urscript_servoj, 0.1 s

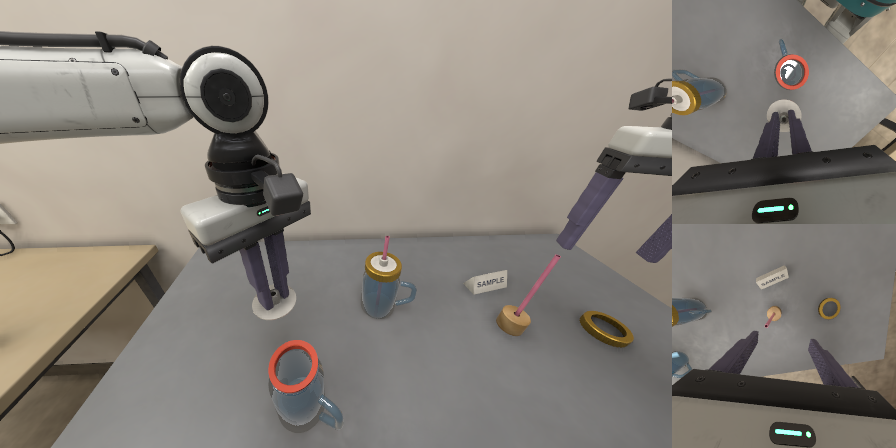R joints 145 75 -117 93 -74 115 -138, 376 -464 247, 0 1 -100, -40 -92 -1, 94. L joints 121 22 -97 101 118 -89 116, 394 52 194, 1 0 -100, -64 77 0, 17. Torso joints 323. Base. Camera 158 -11 463, 83 -11 -54, -13 -99 0
servoj([2.5247, 1.3007, -2.0454, 1.6222, -1.2865, 2.0077, -2.4030]) # right
rq_move(67) # right
servoj([2.1062, 0.3875, -1.7002, 1.7555, 2.0655, -1.5612, 2.0293]) # left
rq_move(221) # left
set_torso([0.323])
set_base([0.000, 0.000, 0.0000])

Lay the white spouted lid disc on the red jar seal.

servoj([2.5400, 1.3393, -2.1019, 1.5183, -1.3830, 2.0050, -2.4781]) # right
servoj([2.1149, 0.3791, -1.6938, 1.7894, 2.0844, -1.5504, 2.0845]) # left
rq_move(228) # left
